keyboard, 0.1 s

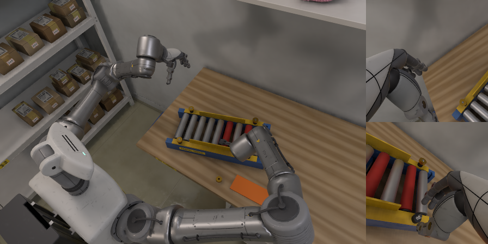R 165 990 536, 0 100 0, 61 1 79, 36, tips 14 24 134, 25 77 136, 6 76 135, -11 43 71. L -113 755 808, 0 100 0, -60 0 -80, 104, tips 9 10 133, 25 -112 135, 7 -113 135, -11 -113 131. Base. Camera 1103, -10 80 59, 99 12 0

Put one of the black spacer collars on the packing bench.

R> x1
